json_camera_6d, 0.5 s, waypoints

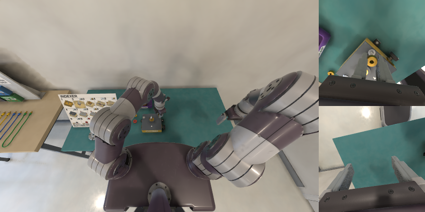R 391 92 612, 0 54 84, -100 0 0, 94. L 4 68 859, 1 54 84, 56 69 -45, 24. Base. Head 0 57. Camera 869, 0 -54 -84
{"right": {"position": [0.391, 0.092, 0.612], "rotation": [0.002, 0.841, -0.540, -1.000, 0.001, -0.003], "gripper": 0.094}, "left": {"position": [0.004, 0.068, 0.859], "rotation": [0.825, -0.480, 0.298, 0.565, 0.691, -0.451], "gripper": 0.024}, "base": [0.000, 0.000, 0.000], "head": [-0.002, 0.995]}

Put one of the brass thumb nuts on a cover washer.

{"right": {"position": [0.391, 0.092, 0.612], "rotation": [0.002, 0.842, -0.540, -1.000, 0.001, -0.003], "gripper": 0.094}, "left": {"position": [0.004, 0.070, 0.863], "rotation": [0.807, -0.501, 0.311, 0.590, 0.678, -0.439], "gripper": 0.000}, "base": [0.000, 0.000, 0.000], "head": [-0.002, 0.995]}
